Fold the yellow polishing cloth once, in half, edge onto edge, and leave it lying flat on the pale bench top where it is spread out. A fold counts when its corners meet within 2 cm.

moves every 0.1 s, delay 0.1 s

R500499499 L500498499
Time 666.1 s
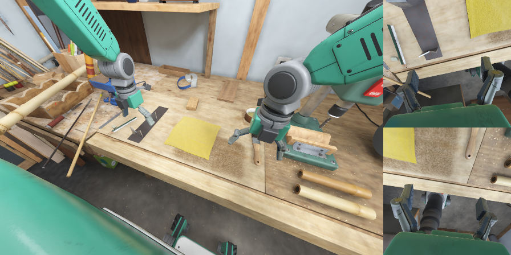C545 R545581303500600500591500459116e574468248 L443590346500600500591500459116e435463302

B501502506
B502509521
R500498499 L500499499 B503516539
B504521550
B504522551
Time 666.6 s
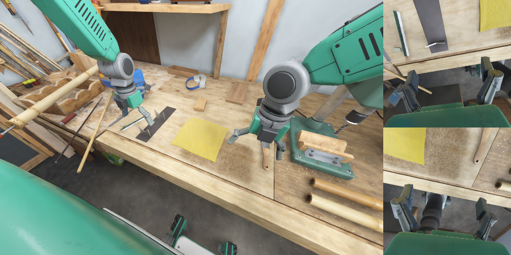C545 R544581304499600500591501459116e573468247 L442589347499600500591501459116e435463303

B504518541
B502509523
hold
hold
hold
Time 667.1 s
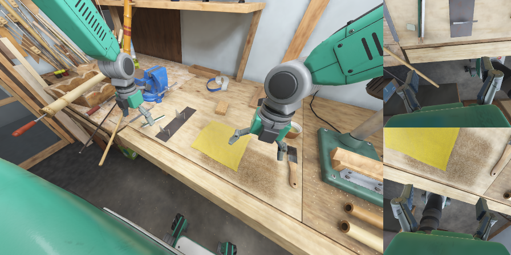C545 R546580303500600500591500459116e576467247 L444590346500600500591499459116e437463301

hold
hold
hold
hold
hold
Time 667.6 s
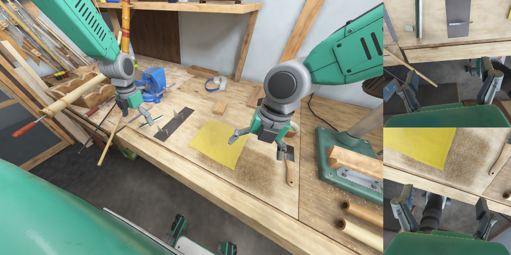C545 R545581303500600500591500459116e573468248 L443590346500600500591500459116e434463302

hold
hold
R504502506500494500460 L513500503500507500460
R507506516500487500460 L527503508500516500460
R511510526500481500460 L541506514500523500460
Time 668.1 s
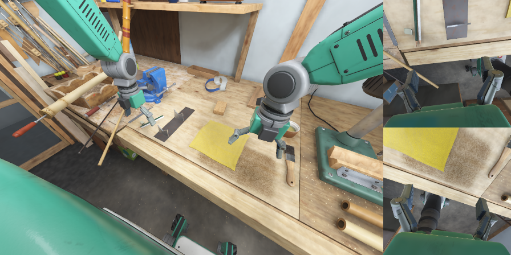C545 R546582307500600500595500468116e576470251 L448591348500600500587500450116e437465304

R514513531500477500500 L550507517501528500500
R514514533501475500460 L554508518501530500500
R513514533501475500460 L555508518500530499460
R513515533501475500460 L555509518500530499460
R513516532500475500460 L554510518501530499460
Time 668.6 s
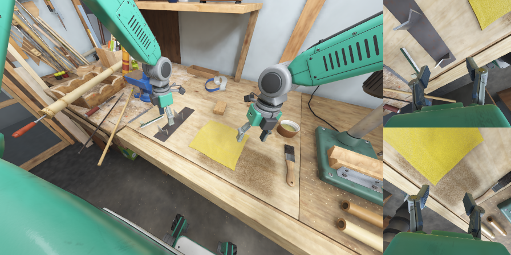C545 R553590324500600500599500511051e584485263 L476596358500600499549500413076e448475313

R513517532501474500480e514539521 L554510518501530499460
R513517532501475500500 L554511518501530499468
R512518531501475500500 L553512517501530500500
R512520530501475500500 L553513517500530500500
R511522529501475500500 L553514518500530499500
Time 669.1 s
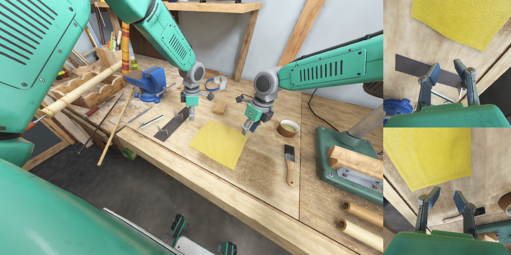C545 R559600341500600499584500555031e588505272 L504603368499600500495499400031e460491323

R511522528501475500500 L551515517501529499500
R510521523501476500500 L545515515501527499500
R507519518501480500500 L538514512501524499500
R505515513501485500500 L528512509501518499500
R503511508501490500500 L519509505501511500500
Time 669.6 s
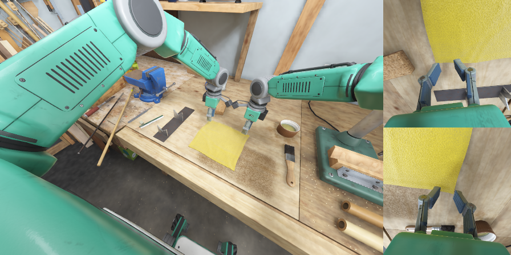C545 R564611353500600499557501582031e586523278 L526611376500600500451500413031e471512327

R502505503501495500500 L509504502501506500500
hold
hold
hold
hold
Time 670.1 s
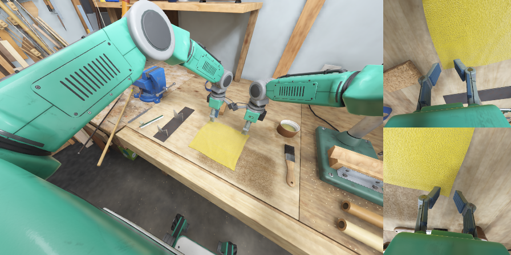C545 R564613355500600500553500585031e585525279 L528613377500600500447500415031e473515327

hold
R499497498
R499496497 L499496498
hold
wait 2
R499511497500501500500 L499512500
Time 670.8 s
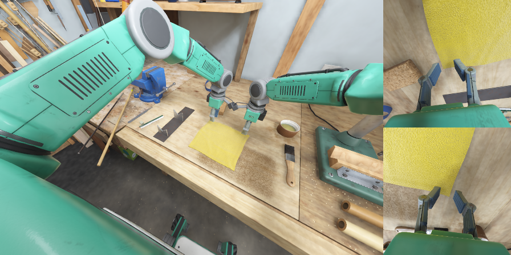C545 R564613354500600500553500585031e585524278 L528612376500600500447500415031e472515327

R498522496499502499500 L499523500499501500500
R498523497 L499524500499502500500
R499514499500501500491 L500514500500501500491
R500505498 L499505498
R499503496501500500490 L499501497501500500490
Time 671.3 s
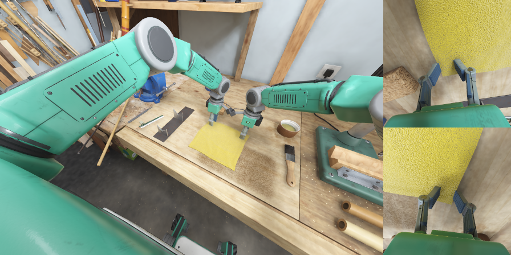C545 R563621354500600499555500584031e584530280 L528621377500600499446499416031e474522329

R499503496 L498502496
R499502495500500500490 L497502495
R498502495500500500490e502506501 L497501496500500500490
R498501495500500500493 L497501495500500500490
R498501495500500500494 L497500495500500500494
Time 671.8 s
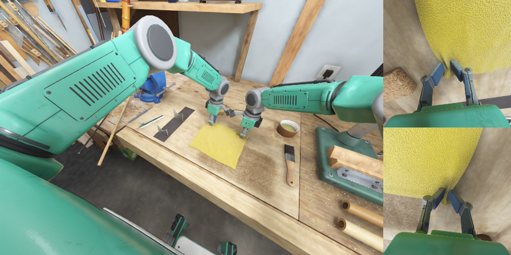C545 R562621353500600500555500584008e585529280 L527622376500600500445500416011e473520329

R498502495 L497501495500500500494
R498502495 L498501496
hold
hold
hold
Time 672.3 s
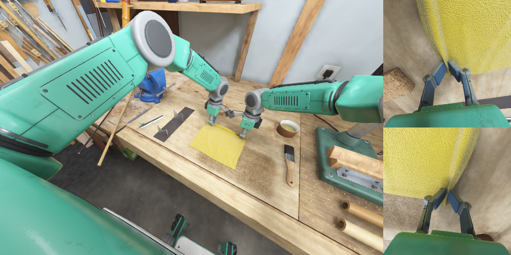C545 R562621352500600500555500584006e585528279 L526621375500600500445500416006e473519329

R498493495 L497492495
R496484492 L495483492
R493475487500500500490 L492474487
R490470482 L490470482
R487470478 L487470479
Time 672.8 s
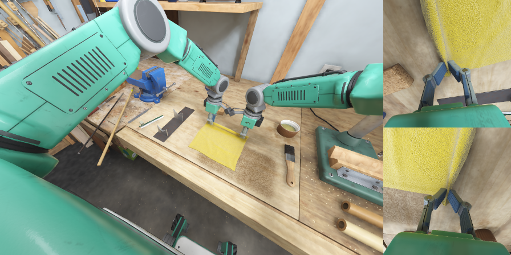C545 R559613347500600500555500584005e587518277 L523613370500600500445500416006e469508326

R485474476 L485474477
R485481476e502480493 L484481476
R486487477e503486494 L486487477
R492493485 L491493485
hold
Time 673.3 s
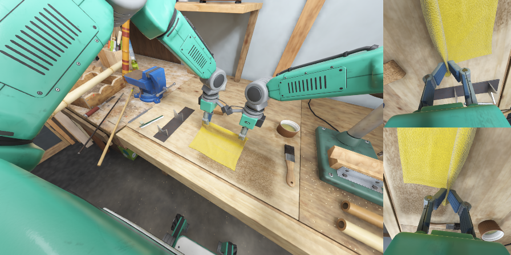C545 R552604336500600500555500584005e588506273 L517604359500600500445500416006e464493322

hold
hold
hold
hold
R492500488 L493500488
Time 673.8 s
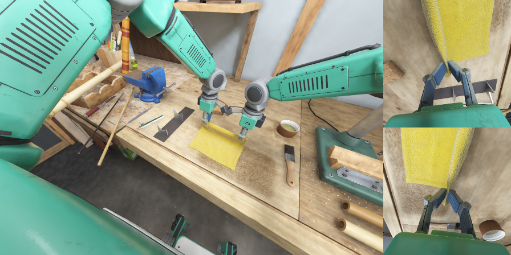C545 R552604336500600499555501584005e588506273 L516604359500600500445500416006e464493322

R485503476 L486503476
R481508469501500499500 L481508468
R481513469 L481513468
R483519472 L483519472
R486520478 L486520477
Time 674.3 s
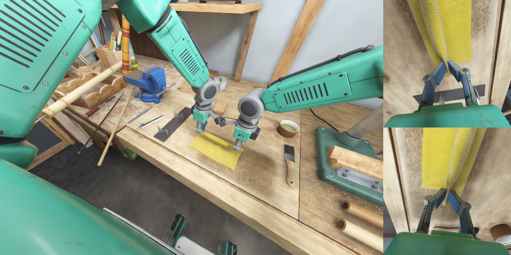C545 R544609324501600500555499584005e585501272 L509609347500600500445500416006e463488319

R491518485e495509505 L491518483
R495514490500499500519 L495514490500500501518
R498508495 L498507495
hold
L500498499
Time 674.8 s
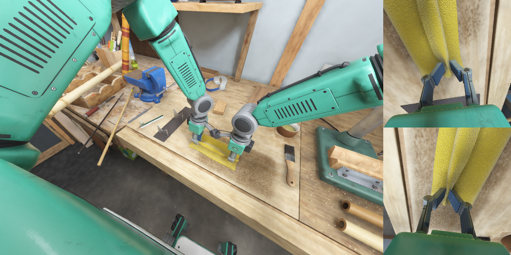C545 R540617318501600500554500584017e581503273 L505617341500600500445500416023e467490318

hold
hold
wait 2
R495496490 L494497490
R490493482500500500505 L489494482500500500505
R487486476 L485485478
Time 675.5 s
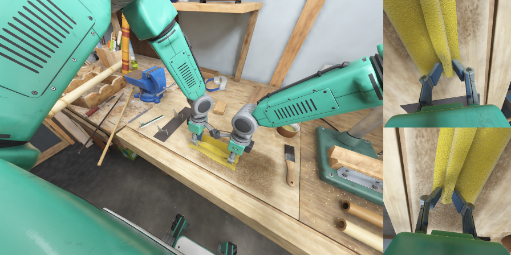C545 R539617315501600500554500584024e579500272 L503617338499600500445499416024e467487316

R489477476500500500540 L483477480500500500540
R498465478500500500540 L481465488500500500540
R507456480500500500540e519471478 L480456497500500500540
R515452482500500501540 L479451505500500500540
R518454483500500501540 L479454509499500500539
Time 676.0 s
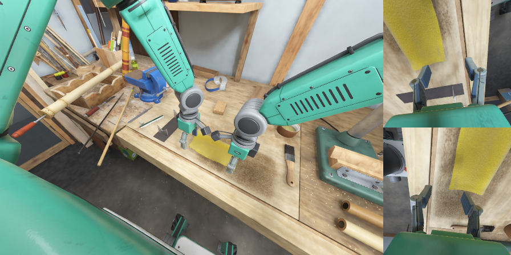C545 R538601305501600501554499584064e584485263 L494601333500600500445500416082e453472309

R516464487499500500540 L483464509
R512476492499500500540 L489476506500500501500
R506488497499500500540 L495489503
R503496499500500500540
R501499499500500499532
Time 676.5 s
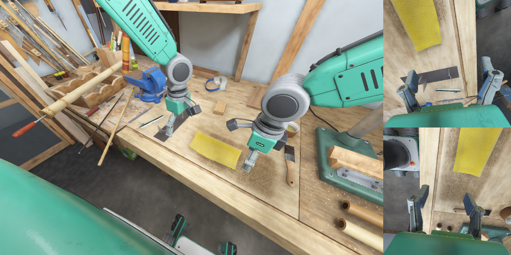C545 R544587301500600500554500584097e590479255 L487587337500600500445500416116e442468307

hold
hold
hold
hold
hold
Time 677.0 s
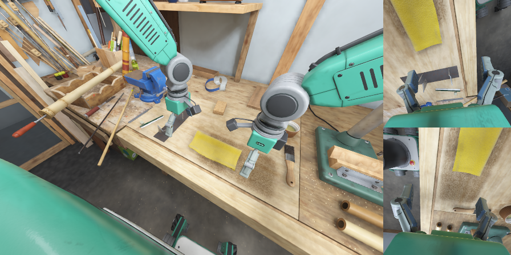C545 R544587300501600500554499584116e590478255 L487588337500600500445500416116e442468307

L501498499
R501499499
hold
hold
R500499499
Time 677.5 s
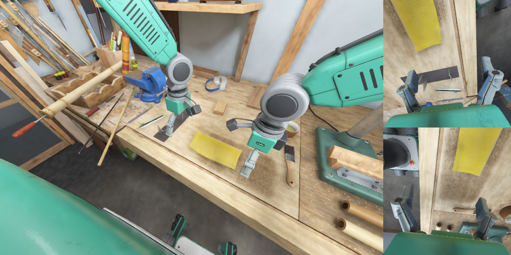C545 R544587301501600500554499584116e590479255 L488588337500600500445500416116e442468307

done
